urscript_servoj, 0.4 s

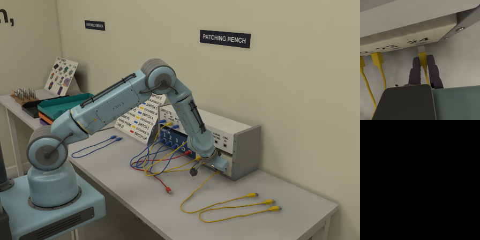R joints 24 55 10 99 -25 -7 8, 676 -159 796, 56 0 -83, -1 -100 0, 14. Torso joints 513. Base. Camera -250 -969 1446, 62 71 -33, 75 -66 0
servoj([0.4256, 0.9633, 0.1828, 1.7209, -0.4285, -0.1178, 0.1451])
rq_move(206)
set_torso([0.513])
set_base([0.000, 0.000, 0.0000])

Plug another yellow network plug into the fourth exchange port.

servoj([0.4288, 0.9841, 0.2044, 1.6582, -0.4473, -0.0636, 0.1328])
rq_move(227)
set_base([0.000, 0.000, 0.0002])
